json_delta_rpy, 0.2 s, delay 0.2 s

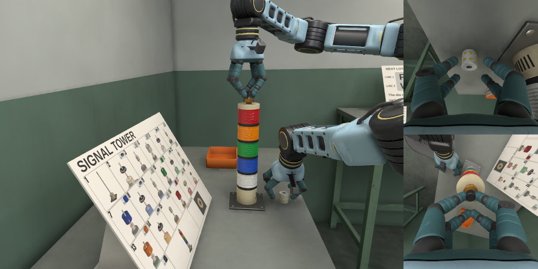R 532 -139 321, 0 0 -100, 92 39 0, 9, tips 18 -12 130, 19 13 131, -19 5 128, -19 -5 128. L 420 -146 30, 4 -50 -87, 100 8 0, 42, tips 19 29 131, 19 -29 131, -19 -29 131, -19 29 131. Base. Camera 551 650 407, 13 -96 -25, -99 -13 -2

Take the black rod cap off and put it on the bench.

{"right": {"position": {"x": -0.7, "y": -0.2, "z": 4.5}, "grip": 0.00}}
